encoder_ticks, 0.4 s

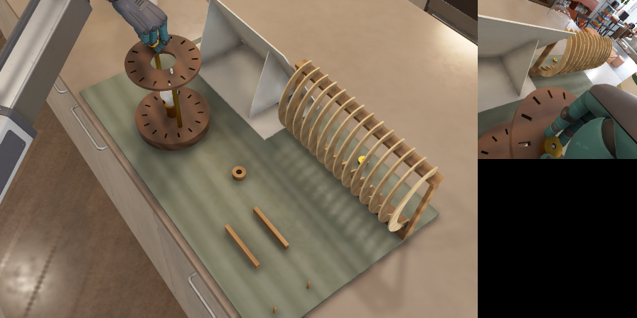R joints -36 106 255 -37 -106 86, 689 339 1177, 0 3 -100, 50 -87 -3, 16, tips 15 30 122, 25 60 122, 6 61 122, -8 29 64, -17 31 57. Torso joints 680. Base. Camera 335 -505 1918, 35 49 -80, 82 -58 0
1635,3252,255,1629,847,3032,16,15,30,122,25,60,122,6,61,122,-8,29,64,-17,31,57,680,0,0,2048

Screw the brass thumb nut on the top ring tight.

1631,3254,245,1628,840,3034,1,16,45,117,23,55,121,6,55,120,-9,29,63,-17,31,57,680,0,0,2048
